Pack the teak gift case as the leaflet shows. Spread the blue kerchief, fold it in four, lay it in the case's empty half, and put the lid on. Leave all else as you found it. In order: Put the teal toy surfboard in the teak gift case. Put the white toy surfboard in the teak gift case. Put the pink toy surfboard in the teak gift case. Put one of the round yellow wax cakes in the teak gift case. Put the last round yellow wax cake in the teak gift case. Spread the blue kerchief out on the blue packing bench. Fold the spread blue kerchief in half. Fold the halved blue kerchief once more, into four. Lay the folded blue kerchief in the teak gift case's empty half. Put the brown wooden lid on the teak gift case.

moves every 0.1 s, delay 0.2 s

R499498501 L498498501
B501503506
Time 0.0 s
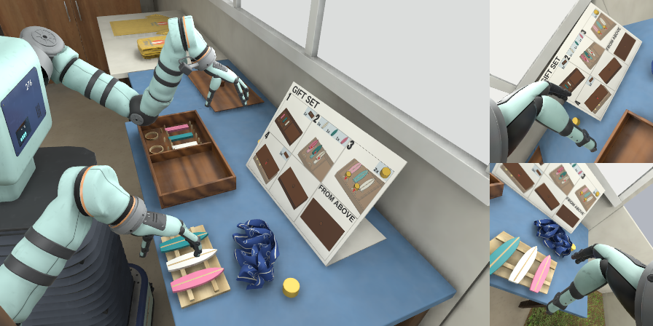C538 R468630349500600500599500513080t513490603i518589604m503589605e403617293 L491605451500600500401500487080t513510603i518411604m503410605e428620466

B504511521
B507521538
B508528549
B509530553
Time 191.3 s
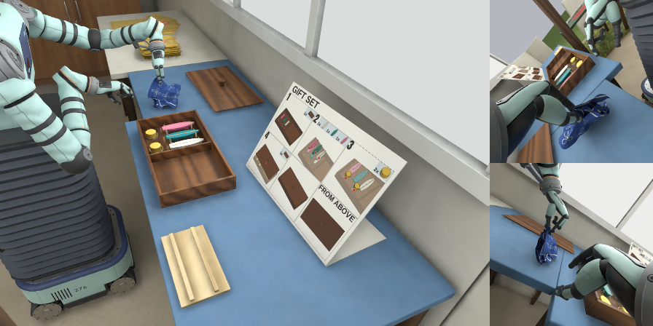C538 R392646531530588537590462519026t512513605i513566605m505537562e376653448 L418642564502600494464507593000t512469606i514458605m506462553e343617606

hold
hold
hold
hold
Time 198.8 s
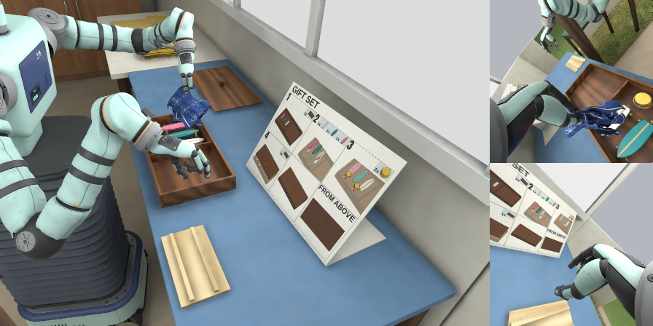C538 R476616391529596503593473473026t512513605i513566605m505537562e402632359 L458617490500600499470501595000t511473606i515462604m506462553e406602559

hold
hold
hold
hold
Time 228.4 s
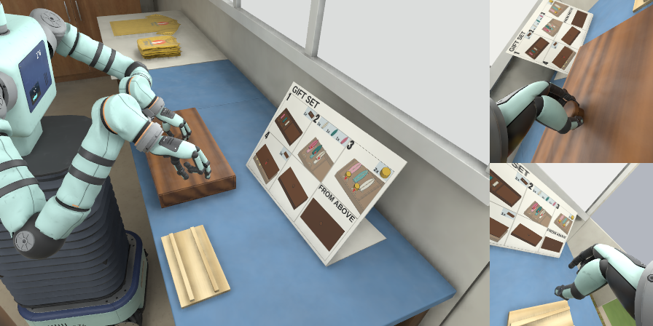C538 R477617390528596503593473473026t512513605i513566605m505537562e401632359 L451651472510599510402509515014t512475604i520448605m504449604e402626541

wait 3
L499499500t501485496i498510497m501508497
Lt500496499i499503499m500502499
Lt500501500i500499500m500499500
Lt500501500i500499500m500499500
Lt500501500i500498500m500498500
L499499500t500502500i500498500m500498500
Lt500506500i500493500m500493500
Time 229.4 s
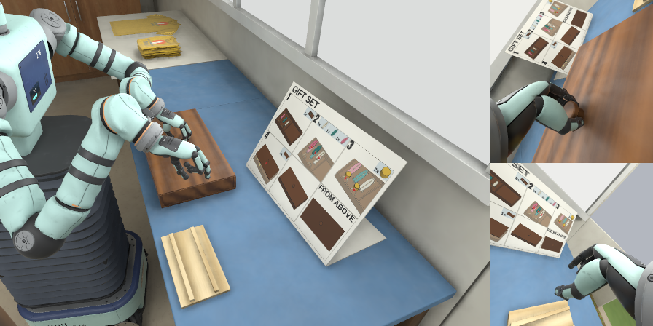C538 R477617390528596503593473473026t512513605i513566605m505537562e401632359 L451651472510599510402509515019t512477604i520445605m504446605e403626541

Lt501514500i500488500m501487500
Lt502521500i500485500m501484500
Lt502520500
Lt502517499m501494500
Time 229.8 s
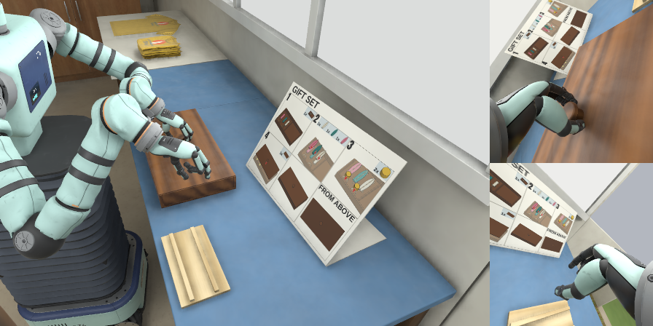C538 R477617390528596503593473473026t512513605i513566605m505537562e401632359 L452651471510599510402509515045t512490604i520432605m504432605e403626541

Lt501512499
L498498501
L498488501500500499500t502503500
L499477501t500495501
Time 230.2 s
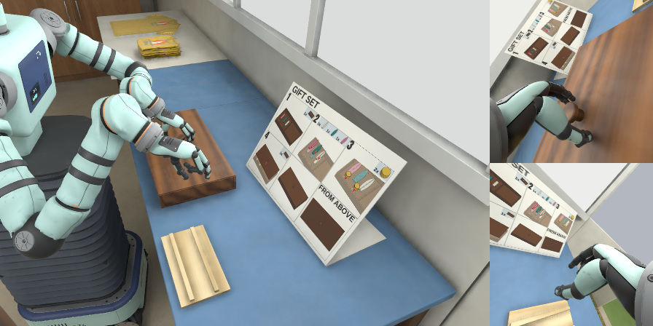C538 R477617390528596503593473473026t512513605i513566605m505537562e401632359 L451650471510599510402508515062t513503603i520429605m505429605e403626541

L497471503t499491501
L494469507t499493501i500497500m500497500
L488470516
L482472525t499502500i500495500m500495500
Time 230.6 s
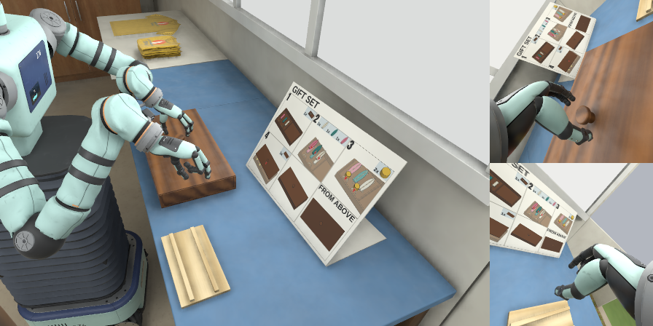C538 R477617390528596503593473473026t512513605i513566605m505537562e401632359 L450639473511599510402509515056t513497604i520428605m505428605e405623540

L477473531e497490524
L474474534m500497500
L475475534t500505500i500496500m500495500
L477477532t500504500m500496500e496465537
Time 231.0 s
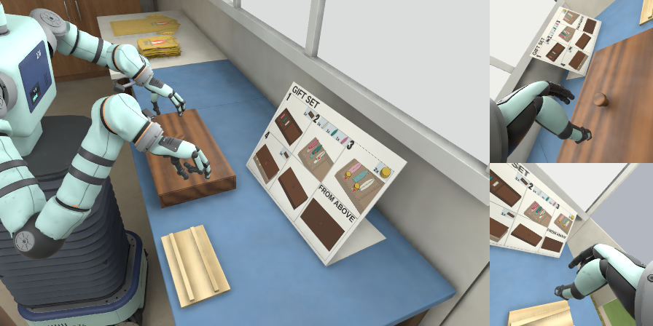C538 R477617390528596503593473473026t512513605i513566605m505537562e402632359 L441628485512599509402510515062t513498604i520423605m505423605e403620551

L481482524i500497500
L487488516
L493494508
hold
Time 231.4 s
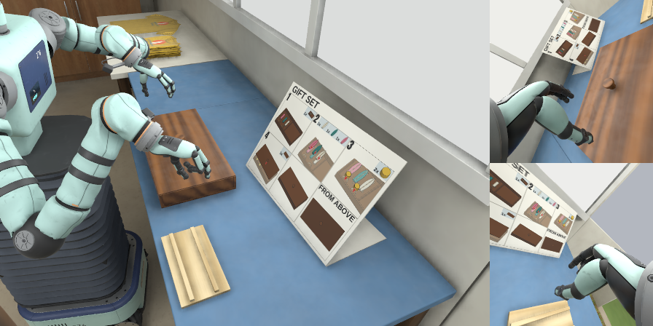C538 R477617390528596503593473473026t512513605i513566605m505537562e401632359 L433620496512599510402510515070t512502604i520420605m505419605e400608563

hold
hold
hold
hold
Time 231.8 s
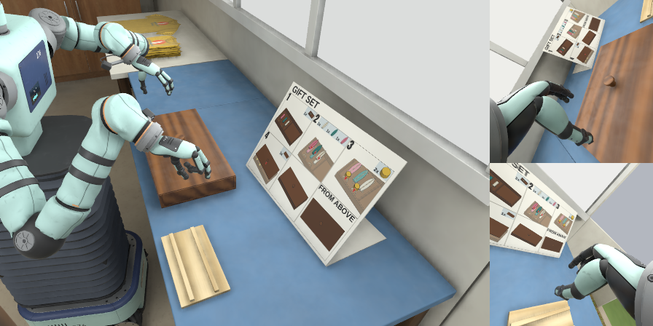C538 R477617390528596503593473473026t512513605i513566605m505537562e401632359 L433620496511599510402509515070t512502604i520419605m505419605e400607564

hold
hold
hold
hold
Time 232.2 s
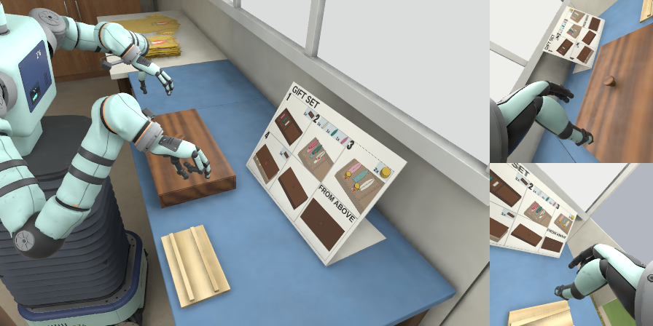C538 R477617390528596503593473473026t512513605i513566605m505537562e401632359 L433620496511599510402509515070t512502604i520419605m505419605e400607564

hold
hold
hold
hold
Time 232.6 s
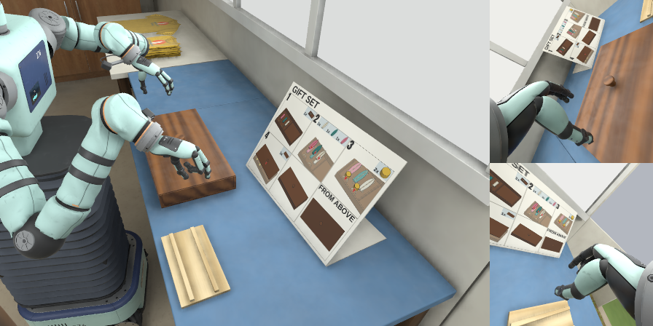C538 R477617390528596503593473473026t512513605i513566605m505537562e401632359 L433620496511599510402509515070t512502604i520419605m505419605e400607564

done
